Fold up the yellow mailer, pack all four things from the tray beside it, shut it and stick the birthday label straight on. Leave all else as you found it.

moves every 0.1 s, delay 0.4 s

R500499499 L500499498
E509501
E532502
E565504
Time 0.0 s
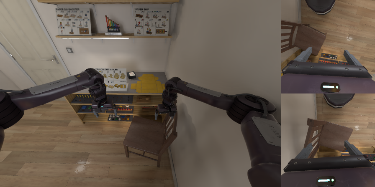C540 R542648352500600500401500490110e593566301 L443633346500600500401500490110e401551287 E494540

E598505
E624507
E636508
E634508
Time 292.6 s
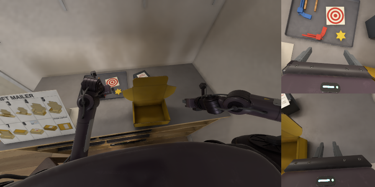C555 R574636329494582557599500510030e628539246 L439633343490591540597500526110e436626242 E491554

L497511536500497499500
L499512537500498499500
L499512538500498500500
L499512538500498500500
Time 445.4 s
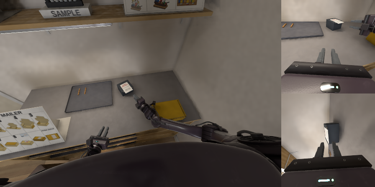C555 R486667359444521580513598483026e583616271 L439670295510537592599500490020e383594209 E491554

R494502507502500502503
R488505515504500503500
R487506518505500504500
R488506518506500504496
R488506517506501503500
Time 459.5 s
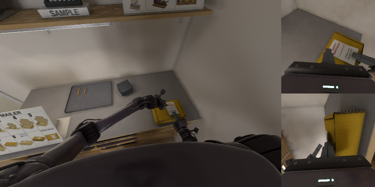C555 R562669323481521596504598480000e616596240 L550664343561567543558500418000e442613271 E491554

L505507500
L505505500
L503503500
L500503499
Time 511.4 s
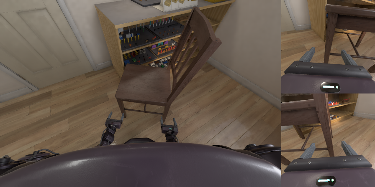C556 R555690317510532594599500490090e595616228 L450690327509532594600500490090e399613239 E497556

R503503525502500499500 L505504526501500500500
R503503531502500498500 L504504532502500500500
R503503530502499498500 L503504531502500500500
R503503529502499498500 L504503530502500500500
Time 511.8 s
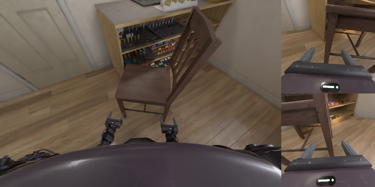C556 R555691319510532594599500490090e594616229 L451691329509532594600500490090e400614241 E497556

R504503528502500498500 L504503530502500500500
R502502528502500498500 L503503530502500500500
R502502529502500498500 L503503531502500500500
R502503529502500498500 L504503530502500499500
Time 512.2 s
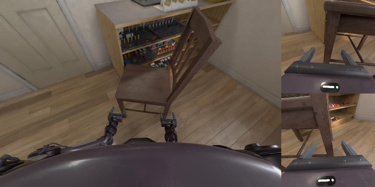C556 R556692331510529595600497490090e591619234 L452692342509529595600500490090e405616245 E497556

R502503526502500498500 L505503527502501499500
R501502515 L504502516501500500500
L501500505
hold
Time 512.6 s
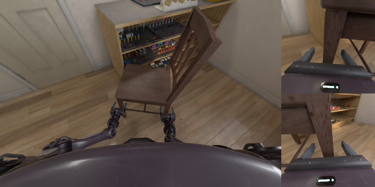C556 R557693344511526596599494490090e586621240 L454694355509526596600500490090e413619252 E497556

hold
R500500500500500500460 L500499499500500500460
R500500500500500500460 L500499499500500500460
R500499500500500500460 L500500499500500500460
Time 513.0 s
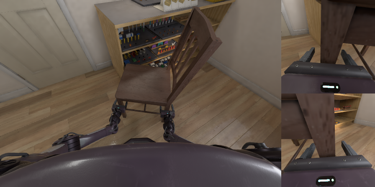C556 R558694349511524596599493490090e583622245 L455695361509525596600500490090e420620256 E497556

R500499499500500500460 L500500500500500500460
R500499499500500500460 L500499500500500500460
R500499500500500500460 L500499500501500500460
R500500500500500500460 L500499499501500500460
R500500500500500500460 L500499499500500500460
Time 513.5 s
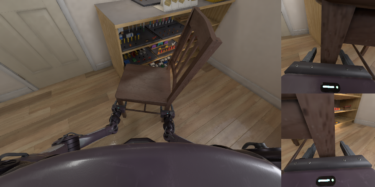C556 R558694349511524596599493490065e583622245 L455695361509525596600500490063e420620256 E497556

L503499499500501500467
hold
hold
hold
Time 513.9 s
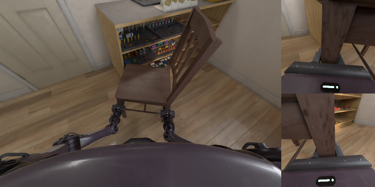C556 R558694349511525596599493490035e583622245 L454695361509524597600500491033e420620256 E497556

B501497500
B504488502
B508474504
B513461505
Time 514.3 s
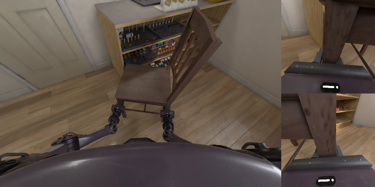C556 R558694349514524596599492488034e582623245 L454695361512524596599500488032e419619256 E497556

B516451506
R506499502 L510497508500498500500 B518445507
R504499499500498502500 B519443508
B519445508
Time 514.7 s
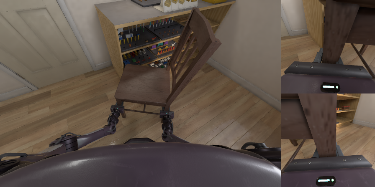C556 R558695349514525596599491488034e582623246 L454695361513525596599500487032e419619256 E497556

R502499499 B517450508
B514458508
B510468506
B506481503
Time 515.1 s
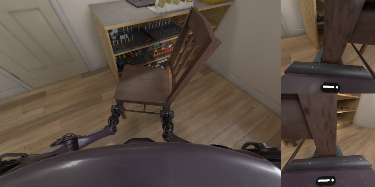C556 R557694349513524596599491489034e582623245 L453696360511525596599500489032e419620255 E497556

hold
hold
R499498499500500500500 L499499499500500500500 B500500500
R499498499 L499499499 B501495501
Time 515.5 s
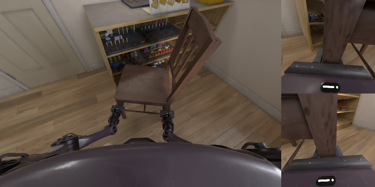C556 R557694349513524596599491489034e581623245 L453696359511525596599500489032e419620255 E497556

B504486503
B507475505
L506499502 B509464506
B512455506
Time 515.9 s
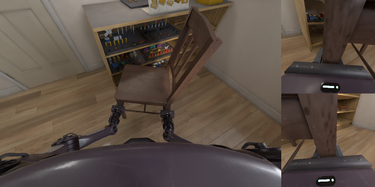C556 R558694349513524596599491489034e582623245 L454696360511525596599500489032e420620255 E497556

B515447507
B516442509
B516439510
B517438510
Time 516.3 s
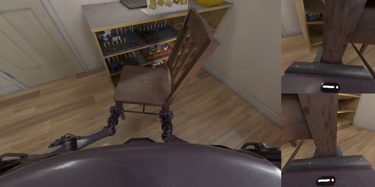C556 R556695349513524596599491489034e584623247 L452697359510525596600500490032e422620256 E497556

R505498500 B517440510
B515444510
B513450509
B511458507
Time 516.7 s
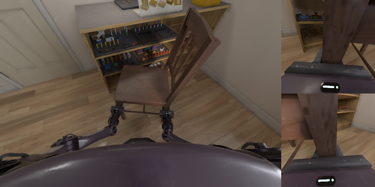C556 R557695349513525596599491489034e585623247 L452697358509525596600500491032e423620255 E497556

B509468506
B506478504
B503489502
hold
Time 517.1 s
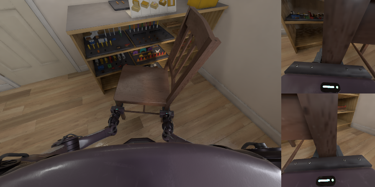C556 R556695349513525596599491489034e581623245 L452697358509525596600500491032e420620254 E497556

hold
hold
hold
R500499500 L500499500500500500500
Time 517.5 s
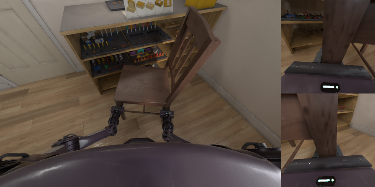C556 R556695349513525596599491489034e581623245 L452697358509525596600500491032e420620254 E497556

B501496501
B502487502
B504475504
L507499501 B506464505
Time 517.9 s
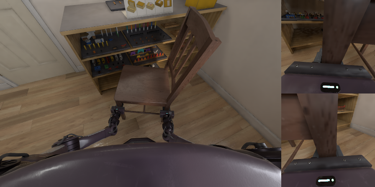C556 R557695349513525596599491489034e582623245 L453697359509525596600500491032e420620255 E497556

B508454506
B509447506
B510441508
R507499499 B511438509
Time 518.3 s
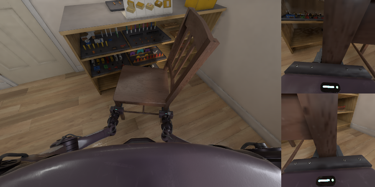C556 R556695349513524596599491489034e583624247 L451697358509525596600500491032e422620255 E497556

B511437510
B510439510
B510442509
B509447508
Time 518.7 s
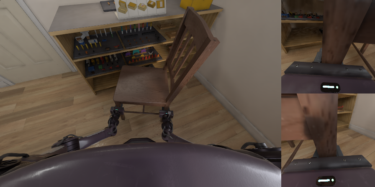C556 R556695350513524596599491489034e584623247 L451698358507525597600500492032e424621255 E497556

R505499499 B508454507
B506463506
B505474504
B503485503
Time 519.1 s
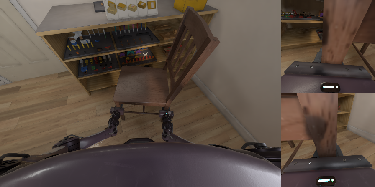C556 R556695350512524596599492489034e583623246 L451698358507524597600500493032e423621255 E497556

hold
hold
hold
hold
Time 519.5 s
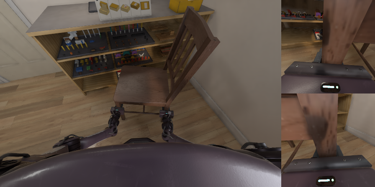C556 R556695349513524596599491489034e580623245 L451698358507525597600500493032e420621254 E497556

hold
R500499500 L500499500500500500500 B500498500
B501492501
B502481504
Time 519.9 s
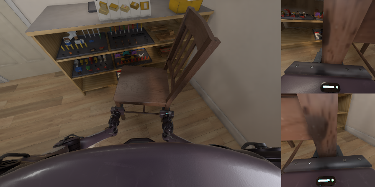C556 R557695349513524596599491489034e581623245 L452698358507525597600500492032e421621254 E497556

L505499500 B502469506
B503459506
R511499502 B504450506
B505443508
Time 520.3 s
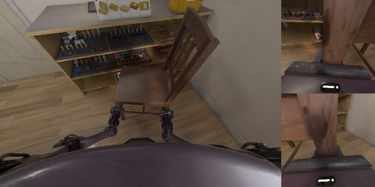C556 R556695349513524596599491489034e581623246 L451698358507524597600500492032e421621254 E497556

B505439510
R494500498500500499500 L495502499500500499500 B500503499
hold
L496498499
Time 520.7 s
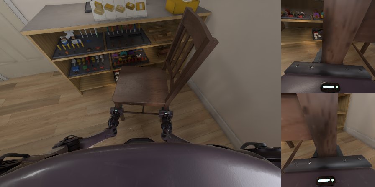C556 R556695350513524596599491489034e580624246 L450698357506524597600500494032e422621254 E497556

hold
hold
hold
R495499500
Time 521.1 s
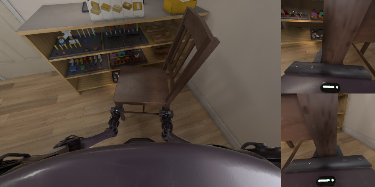C556 R556695350513524596599491489034e580623246 L451698357506524597600500494032e422621254 E497556

hold
hold
hold
R500499500500500500500 L500499500500500500500
hold
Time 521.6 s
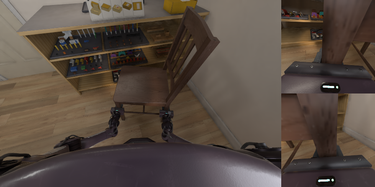C556 R556695350513524596599491488034e580623245 L451698357506524597600500494032e422621254 E497556

R499499500 L499499499
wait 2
B500498499
B502488500
B505474502
B508460504
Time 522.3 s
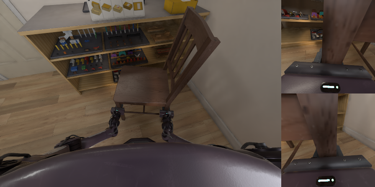C556 R556695350514524596599491488034e580623245 L451698357506524597600500493032e422621254 E497556

B510450504
B511448503
R499500499500500500500 L499500500500500500500 B499503500
hold
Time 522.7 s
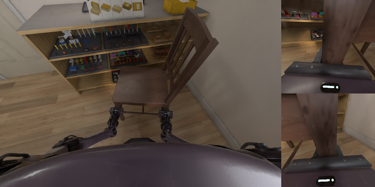C556 R555695349513524596599492488034e580624246 L450698357507524597600500493032e422621254 E497556

hold
hold
hold
L494498497
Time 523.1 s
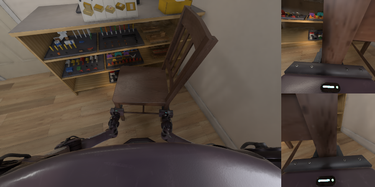C556 R556695350514524596599492488034e580624245 L451698356505522597600500495032e423622253 E497556

hold
hold
hold
hold
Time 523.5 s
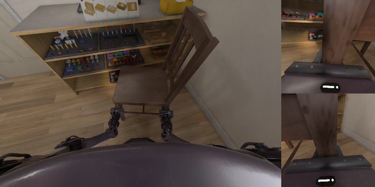C556 R556695350514524596599492488033e579623245 L450698356505522597600500494032e423622253 E497556

R500499500500500500500 L500499500500500500500
R500499500
L499499499
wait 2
L498499499500500500516
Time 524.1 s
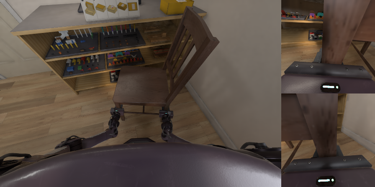C556 R556695350514524596599492488033e580623246 L451698357506522597600500494032e423622253 E497556

hold
hold
hold
hold
hold
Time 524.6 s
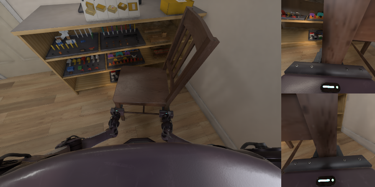C556 R556695350514524596599492488033e580623246 L451698357506522597600500494032e423622253 E497556

hold
hold
L501499500
hold
L501499500
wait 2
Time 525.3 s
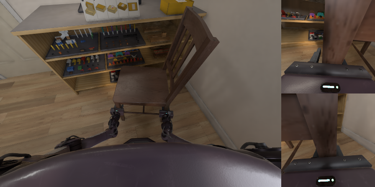C556 R556695350514524596599492488033e579623246 L450698356506522597600500494048e423622253 E497556

L500497495500499500500
L500495490500498500500
L499495487499498500500
L499495488
L499494488499499500500
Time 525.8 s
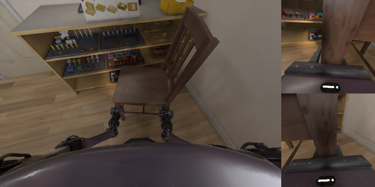C556 R556695350514524596599492488033e579623246 L451698356505522597600500495048e422622253 E497556

L499494489499498500500
L499496493
hold
hold
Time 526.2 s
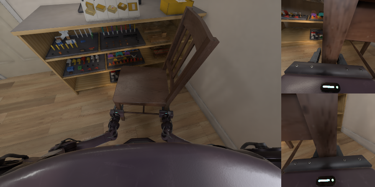C556 R556695350514524596599492488033e579624246 L450696351503524597600500497048e418621250 E497556

hold
L500499500500500500460
L500499500500500500460
L500499499500500500460
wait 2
L500500500501500500460
hold
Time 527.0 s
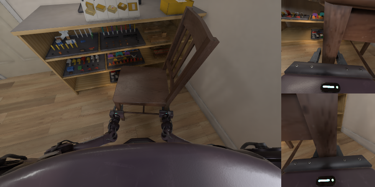C556 R556695350514524596599492488033e579624246 L450695349502524597600500498048e415621248 E497556

hold
hold
hold
hold
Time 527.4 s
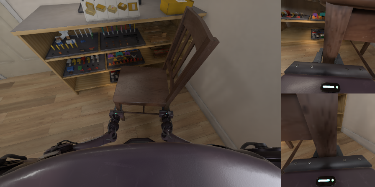C556 R556695350514524596599492488033e579624246 L450695349502524597600500498033e415620248 E497556

hold
B501497499
B502489500
B504478500
B507466500
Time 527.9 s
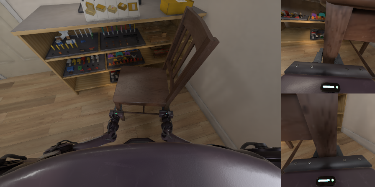C556 R556695350514524596599492488033e579624246 L450695349503524597600500496032e415620248 E497556

B509456499
B510448499
L511499507499499500500 B511442499
B512438500
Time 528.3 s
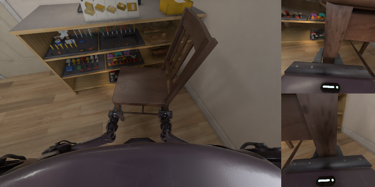C556 R555695350514524596599492488034e581624247 L449695348503523597600500497032e417620249 E497556

B513437501
B513438502
B512442503
B511447502
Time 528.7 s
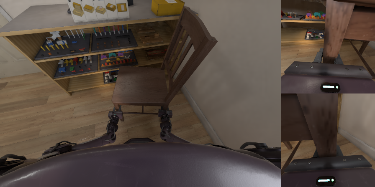C556 R555695351514524596599492488033e579624247 L449695347502524597600500498031e415620248 E497556

B509454502
B507462501
B505473501
B503484501
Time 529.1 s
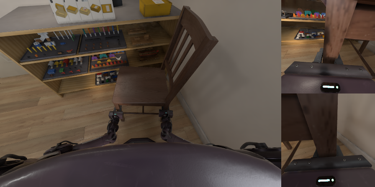C556 R555695350514524596599492488033e581624247 L449696347502524597600500498032e418621248 E497556

hold
hold
R500499499500500500500 L500499499500500500500 B500500500
R499499499 L499499499 B501493501
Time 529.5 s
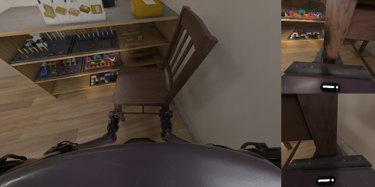C556 R555695350514524596599492488033e579624246 L449696347502525597600500498032e415621247 E497556

B504480503
B506467504
B507463503
R510499502 B506469501
